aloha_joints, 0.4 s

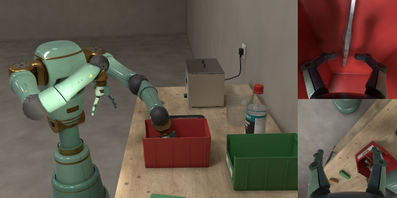R joints 83 19 -63 105 86 -115 -8, 357 -14 1094, 0 0 -100, 0 100 0, 83, tips 0 -50 96, 0 49 97. L joints 75 14 -75 45 56 -81 -13, 553 132 915, 18 17 -97, -70 71 0, 27, tips 0 17 84, 0 -21 84. Torso joints 430. Camera 1273 -592 1562, -70 61 -38, 67 74 -5
[1.303, 0.236, -1.312, 0.788, 0.980, -1.407, -0.231, 0.32, 0.000, 0.017, 0.084, 0.000, -0.021, 0.084, 1.453, 0.338, -1.096, 1.828, 1.508, -2.014, -0.135, 1.00, 0.000, -0.050, 0.096, 0.000, 0.049, 0.097, 0.430]

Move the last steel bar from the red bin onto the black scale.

[1.299, 0.219, -1.311, 0.749, 0.982, -1.389, -0.252, 0.31, 0.000, 0.018, 0.085, 0.000, -0.019, 0.085, 1.453, 0.338, -1.096, 1.828, 1.508, -2.014, -0.135, 1.00, 0.000, -0.049, 0.096, 0.000, 0.049, 0.097, 0.430]
